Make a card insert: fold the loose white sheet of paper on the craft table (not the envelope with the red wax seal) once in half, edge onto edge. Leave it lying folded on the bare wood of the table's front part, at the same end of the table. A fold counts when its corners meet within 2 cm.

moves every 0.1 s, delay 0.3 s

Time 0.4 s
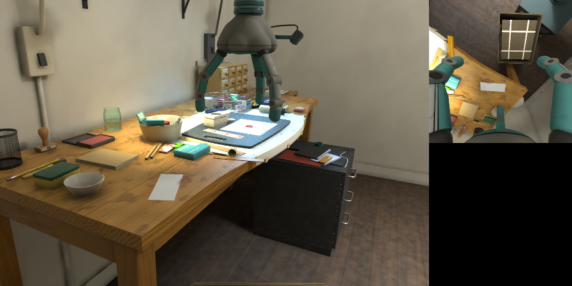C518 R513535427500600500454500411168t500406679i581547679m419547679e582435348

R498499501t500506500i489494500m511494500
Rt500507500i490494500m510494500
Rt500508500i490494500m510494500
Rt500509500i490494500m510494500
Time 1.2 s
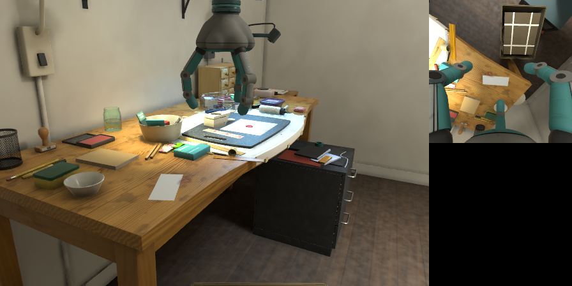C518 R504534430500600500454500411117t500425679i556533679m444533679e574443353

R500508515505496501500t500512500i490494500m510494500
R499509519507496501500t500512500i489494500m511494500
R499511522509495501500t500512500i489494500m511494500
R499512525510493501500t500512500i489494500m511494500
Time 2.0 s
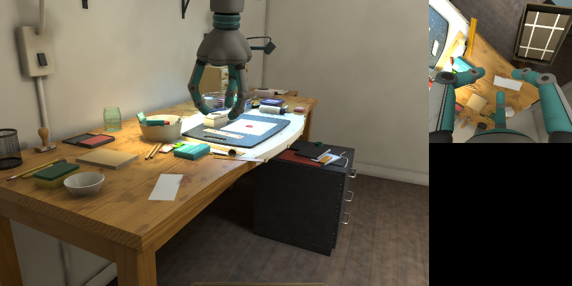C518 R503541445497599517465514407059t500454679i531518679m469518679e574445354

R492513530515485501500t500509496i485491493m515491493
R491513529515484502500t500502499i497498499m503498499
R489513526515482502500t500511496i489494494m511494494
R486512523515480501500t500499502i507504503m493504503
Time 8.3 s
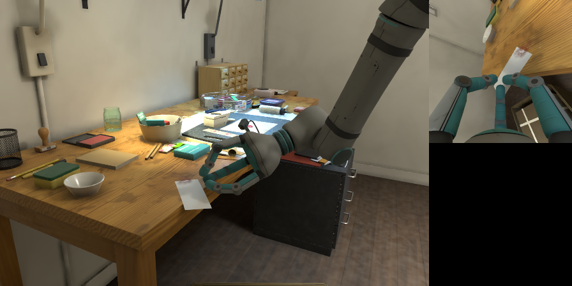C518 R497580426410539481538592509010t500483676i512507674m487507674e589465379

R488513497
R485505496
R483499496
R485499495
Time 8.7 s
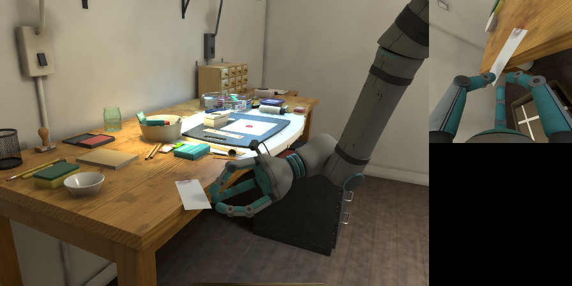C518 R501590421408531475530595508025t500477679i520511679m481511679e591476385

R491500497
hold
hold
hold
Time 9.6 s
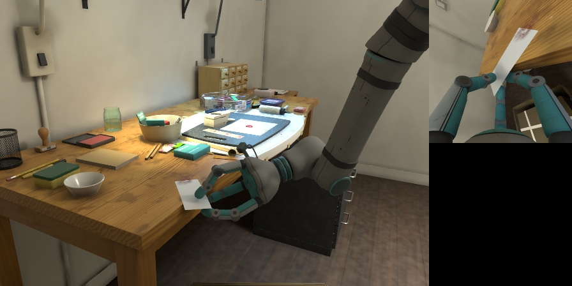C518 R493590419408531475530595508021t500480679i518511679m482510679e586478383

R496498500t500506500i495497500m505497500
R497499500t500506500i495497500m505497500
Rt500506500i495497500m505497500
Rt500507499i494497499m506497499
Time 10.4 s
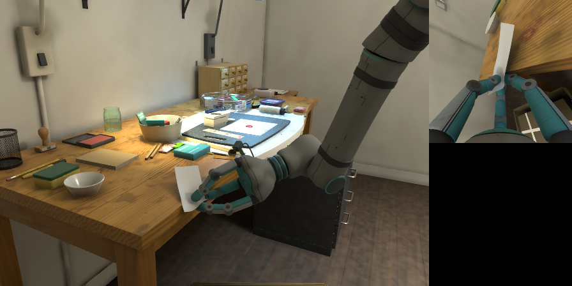C518 R491589419408531475530595508003t500491681i511506681m489506681e585478382

R485480504469521498500t500535475i461477464m540477463
R475483509463526498500m539477464
R467487515459529499500i462477465
R468493516457530501500
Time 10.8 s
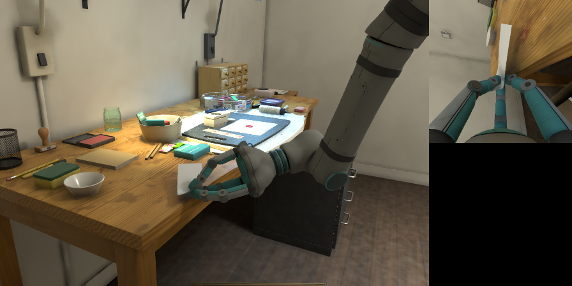C518 R490583420406528483531593479000t500492681i509506680m491506681e584472379

R474497516456531504500
R482501514457529507500
R488502512458527509500
R496502508457523510500
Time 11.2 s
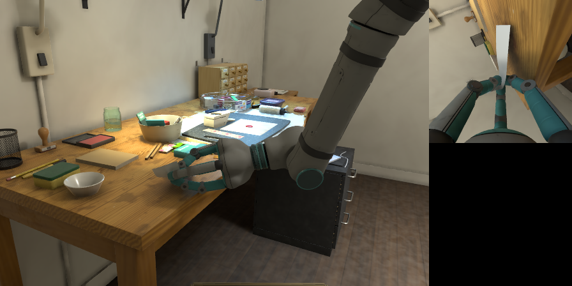C518 R476577427404527509506553415000t500493681i508507680m492506680e575468371

R501501506458519512500
R504501506459517513500
R503500505459517513500
R504500503459516513500
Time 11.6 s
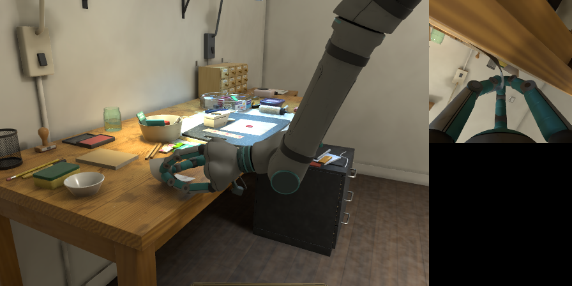C518 R472578432408527527469488406000t500493681i507507679m492506680e568467365

R505500502459514513500
R506500501458513513500
R506499500459513513500
R505499500463513512500
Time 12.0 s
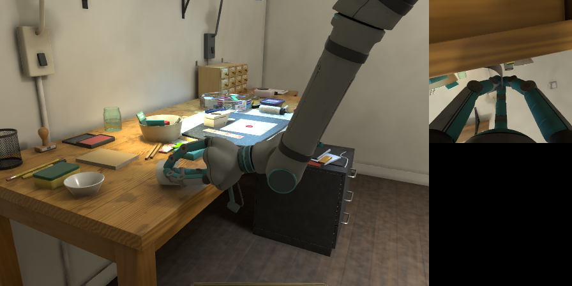C518 R474578434410528532457431442000t500493681i506508679m492507680e568466364

R504499500468511510500
R505501501471505508500
R505502502474501508500
R505502503478499507500
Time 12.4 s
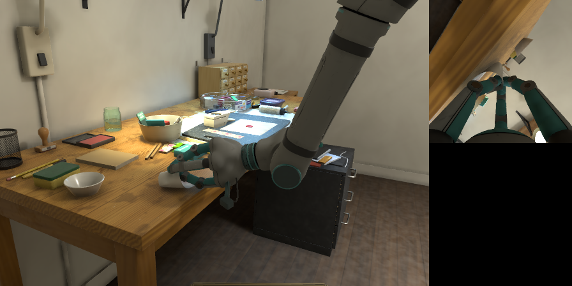C518 R476578434411532532467406500000t500493681i506508679m492507680e569464364

R503502502483499506500
R502501501490499504500
hold
hold
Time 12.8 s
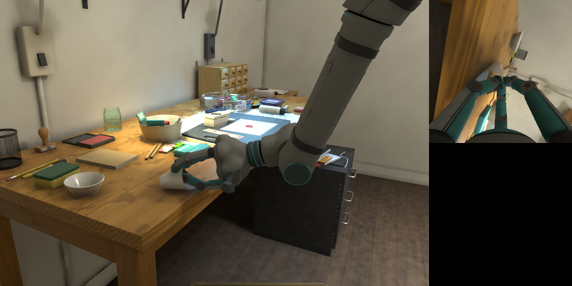C518 R478578435408532522477410536000t500493681i506508679m492507680e572464368

hold
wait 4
R501499500499500498500t500529479i469478471m534479469
R502499500498499496500t500513489i485487486m518488485
R503499500498498495500t500496497i503497497m500498496
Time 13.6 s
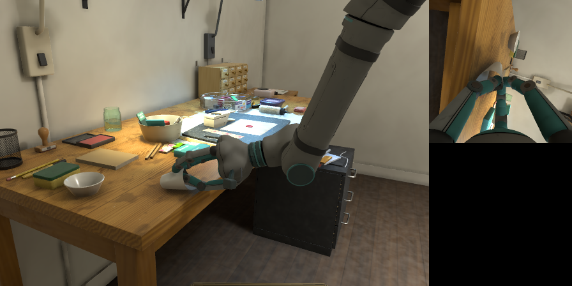C518 R478579435407532520479411541000t500493681i506508679m492507680e573466370

R504501499498498495500t500492499i508501500m494502499
R503501499498498495500t500492500i510501502m493503500
R503500499498498495500i507502502
R503499499499498495500t500499500i502501501m498501501
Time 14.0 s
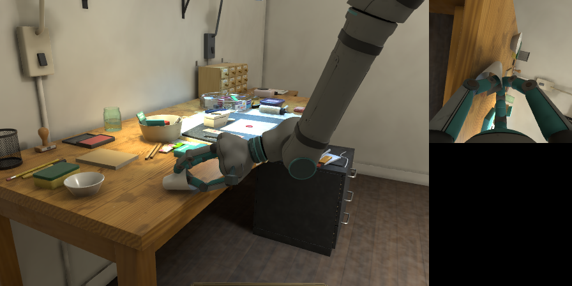C518 R479579435409537517473414542001t500489679i507507677m491505678e574464370

R503500498499498494500
R504501498500498493500
R505500498501498492500
R504498499501497491500
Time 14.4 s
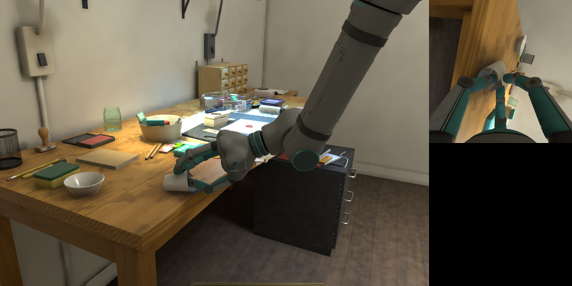C518 R481579434412544514465417543014t500483679i515508679m485508679e576461369

R503497499501497489500
R503498498501497488500
R502497498501497487500
R501497499500497485500
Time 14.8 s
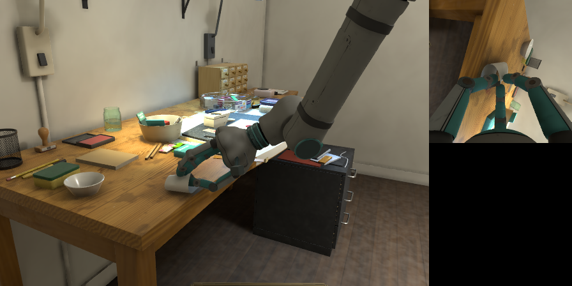C518 R483580433417555512453421541013t500484679i514509679m485508679e578457368

R499497500500497484500
R499498501500497486500
R499497501499498488500
R500498501499498489500
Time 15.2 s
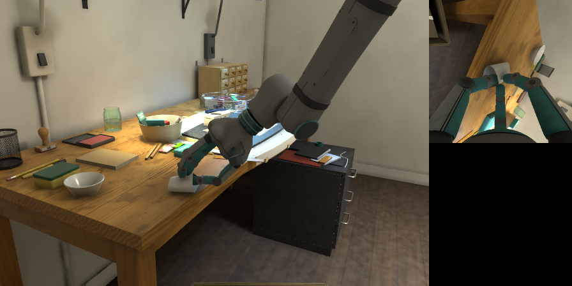C518 R484579433430571509436432537013t500484679i514509679m486508679e579452366

R501499500499499493500
R501500500
hold
hold
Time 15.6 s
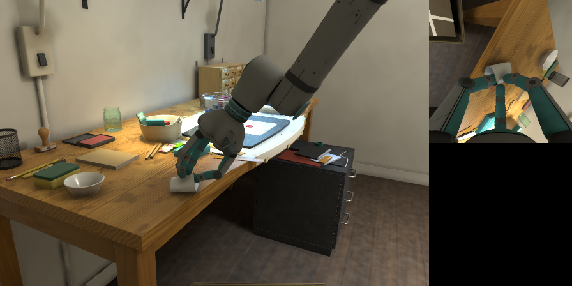C518 R484579433444582508424445535013t500484679i514509679m486508679e580450367

Rt500490501
Rt500490498
Rt500490498
Rt500486500
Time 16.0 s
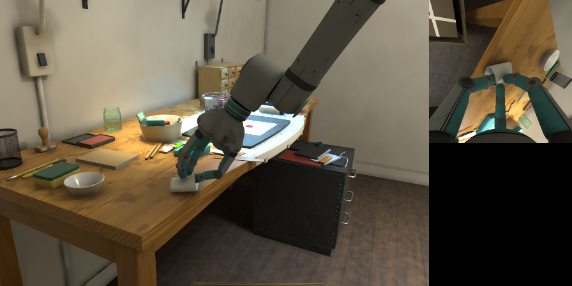C518 R484579433444583507424446535013t500483679i514509679m486508679e580450368

Rt500483502
hold
hold
hold
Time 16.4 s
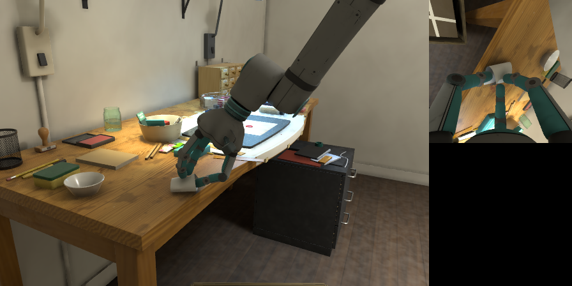C518 R484579433444583507424445535025t500466678i514509679m486508679e580450368

hold
Rt500478501
Rt500473502
Rt500473501
Rt500473498
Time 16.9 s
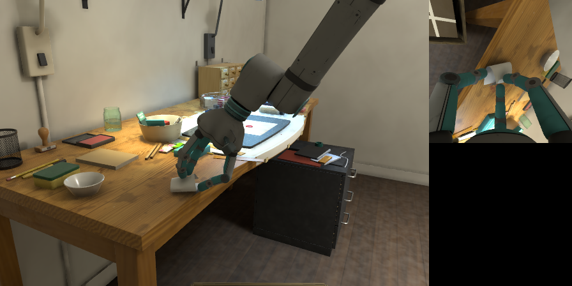C518 R484579433444583507424445535032t500456679i514509679m486508679e580450368

Rt500477497
Rt500483498
Rt500489499
Rt500491499
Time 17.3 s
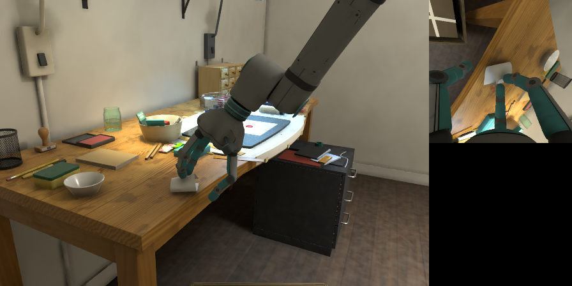C518 R484579433444583507424445535057t500417680i514509679m486508679e580450368

Rt500491499
Rt500491499
Rt500491498
Rt500490497
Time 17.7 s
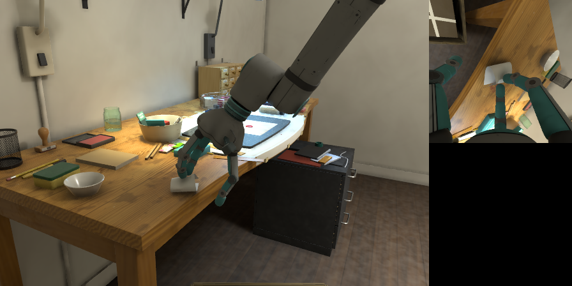C518 R484579433444583507424445535068t500401678i514509679m486508679e580450368

R499500500500498500500t500490497
R499500502501492500500t500491497
R499500503501486500500t500490496
R499502503500482500500t500490495
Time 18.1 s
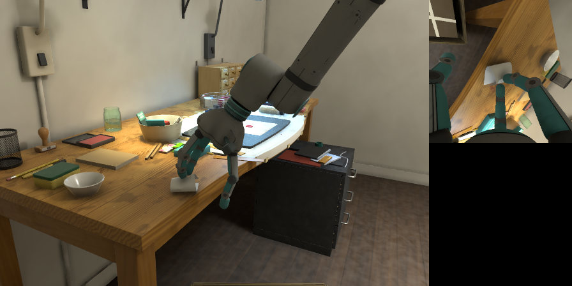C518 R484579433444583507424445535077t500388675i514509679m486508679e580450368

R498502504499482500500t500495497
R498505503499484500500t500500499
R499506503500486500500t500501500
R500508502500492500500t500499499
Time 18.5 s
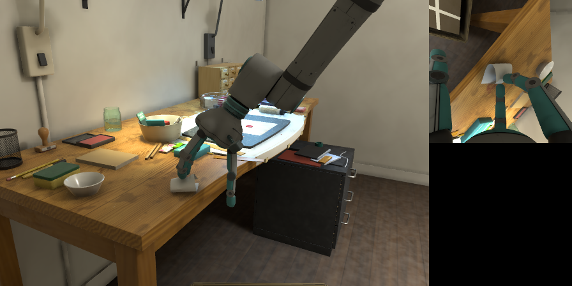C518 R483579434444583498419445520085t500375670i514509679m486508679e581454372

R500509501t500498499
R500510500t500498499
R500509500
R500507499
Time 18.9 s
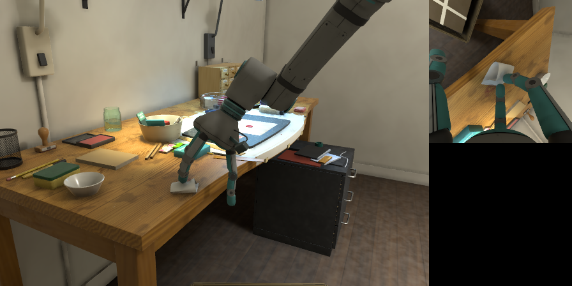C518 R483582434446583487416446504086t500375669i514509679m486508679e580461377

R500505500
R500504499
hold
hold
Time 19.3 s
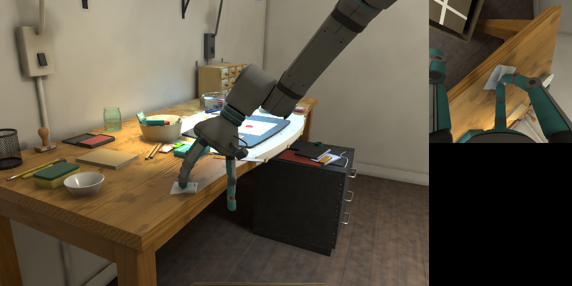C518 R483585435445583487416445504087t500373668i514509679m487508679e579463378

R499503498500501500500
R498503499501503500500
R495503499503507499500
R493503499504510498500
R491502500504512498500
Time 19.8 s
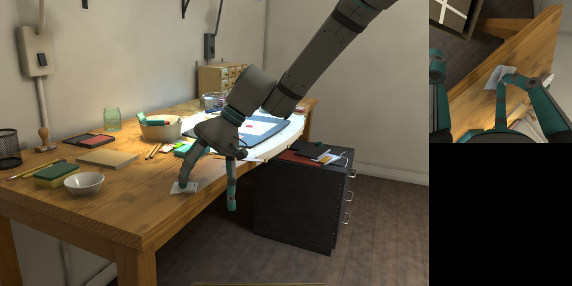C518 R483586435445583487416445504086t500373668i514509679m488509678e579463378

R491502501504514499500
R491502501503514499500
R492502502501513499500
R493502501500511499500
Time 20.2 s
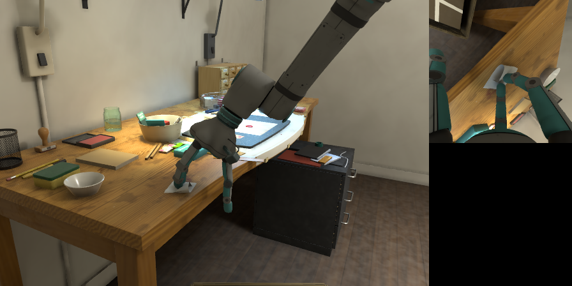C518 R480586435445584499417446513086t500373668i515509680m489508678e577460374

R494501501500509500500
R496498500501505500500
R499493500502502499500
R500486500503501498500
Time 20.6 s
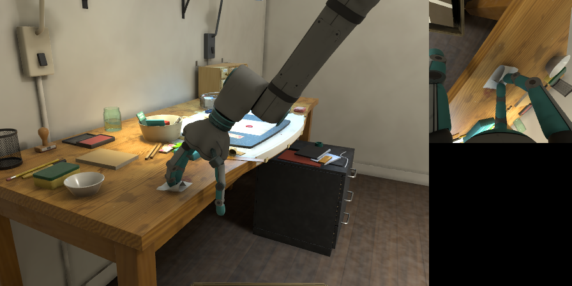C518 R476586437447584511420446527086t500373668i515509679m489508678e575458370

R500481500503500498500
R500479500502500499500
R500480500501500499500
R500487499
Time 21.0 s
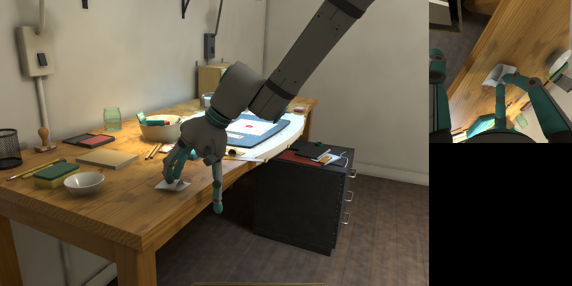C518 R476583437449584516421446529087t500373668i514509679m486508679e574455368

hold
hold
hold
hold
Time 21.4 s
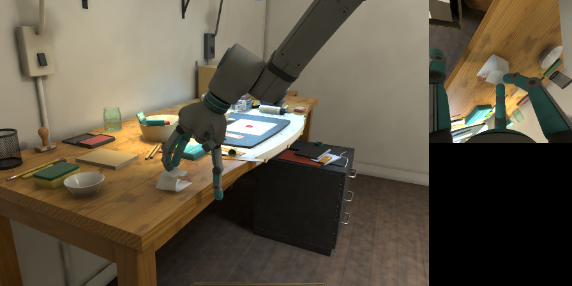C518 R475575437450585518420447528087t500373668i514509679m486508679e577451366

hold
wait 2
R498501489503500498500
R497504480506500497500
R497511486505500498500
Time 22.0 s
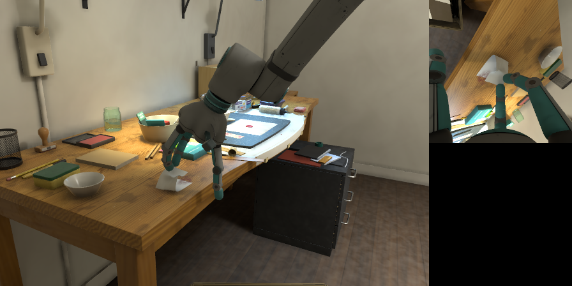C518 R476575437450585518420447528087t500373668i514509679m486508679e577451367

R500519497
R501520502
R502516503
R501515502
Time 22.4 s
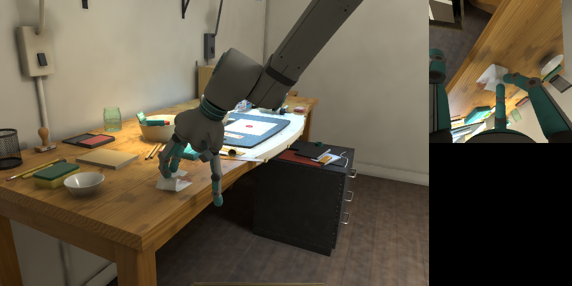C518 R475579432452585523419447525087t500373668i514509679m486508679e575450363

R501515501
R500509500
R501506499
R501496500
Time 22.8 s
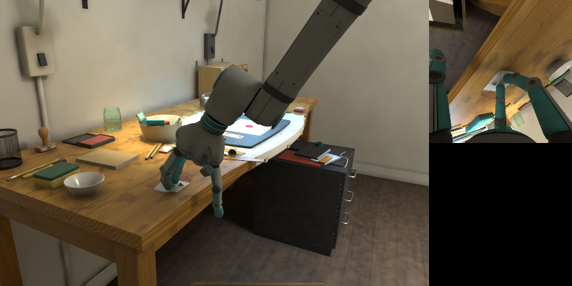C518 R475586433452585523419447525087t500373668i513509679m486508679e572454364

R501485500
R500476500
R501475500
R501485500
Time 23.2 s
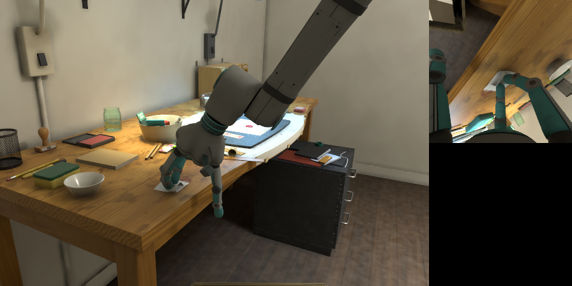C518 R475584433452585523419447525087t500373668i514509679m486508679e572454364

hold
R500500499
hold
hold
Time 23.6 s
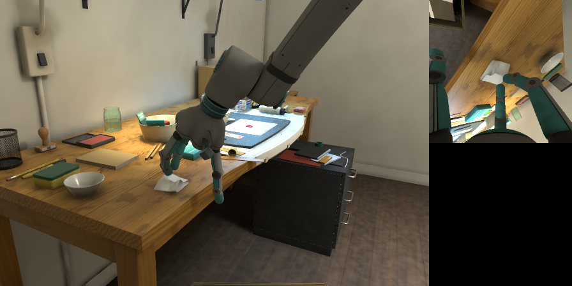C518 R475576433452585523419447525087t500373668i514509679m486508679e575449363

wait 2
R490502500
R481506499
R486511499
R495512501
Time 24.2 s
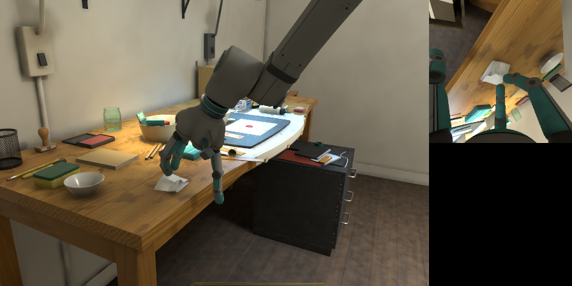C518 R475576433452585523419447525087t500373668i514509679m486508679e575449363

R500513502
R501514501
R500515501
R500515501
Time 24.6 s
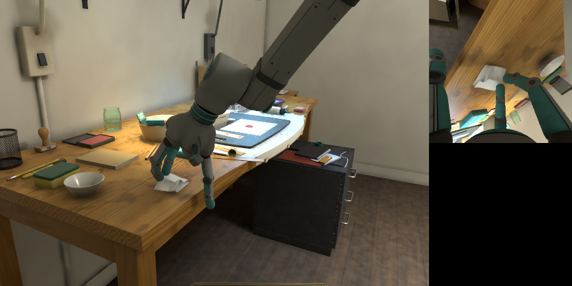C518 R470580432452585523419448525087t500373668i514509679m486508679e572454365

R500509500
R501506499
R501496499
R501485499
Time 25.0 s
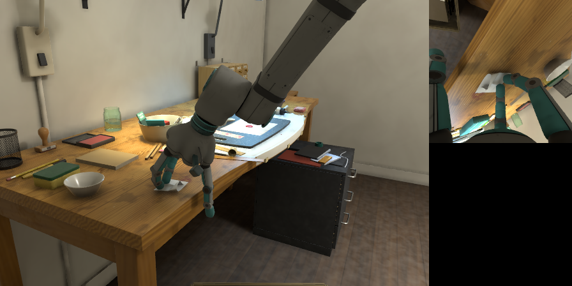C518 R470586433452585523419447525087t500373668i513510678m486508679e570457366

R500475500
R501475500
R501485500
R501495500
